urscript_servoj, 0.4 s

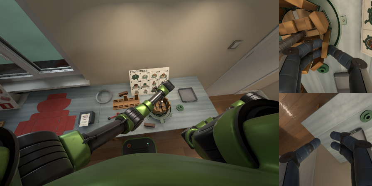R joints 66 12 118 -25 -95 -135, 245 -674 312, 15 -8 -98, 47 88 0, 19, tips 0 -19 145, 12 18 147, -12 17 147. L joints -51 38 53 -21 -63 -141, 510 -264 169, -9 3 -100, 95 -29 -10, 6, tips 0 11 144, 12 -12 146, -12 -13 146. Torso joints 740. Base. Head -6 59. Camera 101 -11 950, 51 -5 -86, -10 -99 0
servoj([1.1598, 0.2132, 2.0539, -0.4353, -1.6646, -2.3559]) # right
rq_move(216) # right
set_thumb([0.000, -0.019, 0.145]) # right
set_index([0.012, 0.018, 0.147]) # right
set_middle([-0.012, 0.017, 0.147]) # right
servoj([-0.8878, 0.6671, 0.9214, -0.3654, -1.0991, -2.4595]) # left
rq_move(243) # left
set_thumb([0.000, 0.011, 0.144]) # left
set_index([0.012, -0.012, 0.146]) # left
set_middle([-0.012, -0.013, 0.146]) # left
set_torso([0.740])
set_base([0.000, 0.000, 0.0000])
set_head([-0.1008, 1.0289])

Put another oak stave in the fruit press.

rq_move(163) # right
set_thumb([0.000, -0.036, 0.145]) # right
set_index([0.012, 0.035, 0.147]) # right
set_middle([-0.012, 0.034, 0.146]) # right
servoj([-0.8881, 0.6671, 0.9170, -0.3662, -1.0940, -2.4568]) # left
rq_move(255) # left
set_thumb([0.000, 0.010, 0.144]) # left
set_index([0.012, -0.011, 0.146]) # left
set_middle([-0.012, -0.012, 0.146]) # left
set_base([0.000, 0.000, 0.0001])
